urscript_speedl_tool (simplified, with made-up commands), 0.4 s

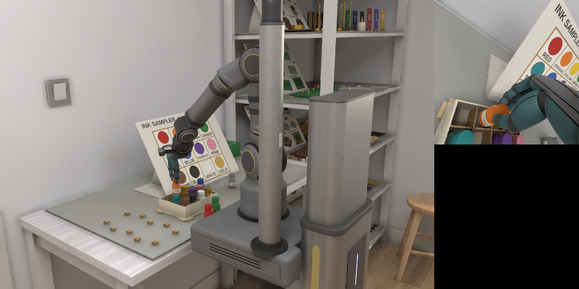R -149 448 1294, 0 100 0, -36 0 93, 17, tips 13 25 104, 18 53 105, 3 54 105. Base. Camera 559, -1 25 97, 100 2 0

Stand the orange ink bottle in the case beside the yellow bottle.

speedl(in_tool([0.000, 0.002, 0.079, 0.00, 0.00, 0.00]), a=5)
rq_move(250)
set_thumb([0.000, 0.000, 0.000])
set_index([0.000, 0.000, 0.000])
set_middle([0.000, 0.000, 0.000])
set_base([0.000, 0.000, 0.000])
